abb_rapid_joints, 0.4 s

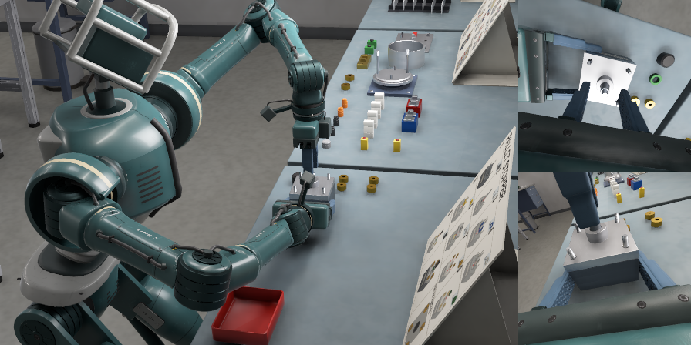R joints 82 25 -101 103 -35 13 -69, 398 143 26, -4 96 -29, 100 4 0, 84. L joints -51 137 64 114 116 -82 65, 395 173 99, 0 0 -100, -4 100 0, 42. Torso joints 281. Base. Camera 796 -1417 943, -27 84 -46, 96 27 -7
T_ROB_R: MoveAbsJ [82.2,24.7,-100.9,103.1,-34.5,12.9,-68.9], vmax, fine, tool0;
T_ROB_R: g_MoveTo 83.9;
T_ROB_L: MoveAbsJ [-50.9,136.7,64.2,113.7,116.4,-82.0,64.7], vmax, fine, tool0;
T_ROB_L: g_MoveTo 42.3;
Set_torso [281.1];
Set_base [0.0,0.0,0.0];

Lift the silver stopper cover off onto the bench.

T_ROB_R: MoveAbsJ [82.1,24.8,-100.8,103.2,-34.5,12.8,-68.9], vmax, fine, tool0;
T_ROB_R: g_MoveTo 73.9;
T_ROB_L: MoveAbsJ [-52.8,136.9,62.3,115.0,114.0,-78.9,65.7], vmax, fine, tool0;
Set_base [0.0,-0.1,0.0];
